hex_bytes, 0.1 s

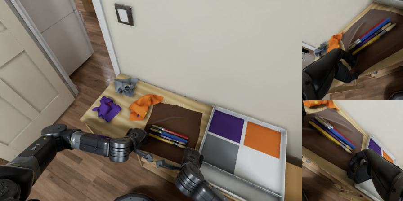R 115 755 203, 1 100 1, 37 -1 93, 20, tips 16 31 123, 23 66 125, 6 67 124, -10 40 65, -21 39 59. L -85 755 291, 0 100 1, -37 1 -93, 28, tips 15 -26 125, 24 -68 126, 6 -69 126, -10 -40 66, -21 -39 60. Base. Camera 1613, -4 81 58, 100 5 0

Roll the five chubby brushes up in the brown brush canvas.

800800800800800800B0C800800800800800800800800800800800800800800800800800800800800800B2C800800800800800800800800800800800800800800800800800800
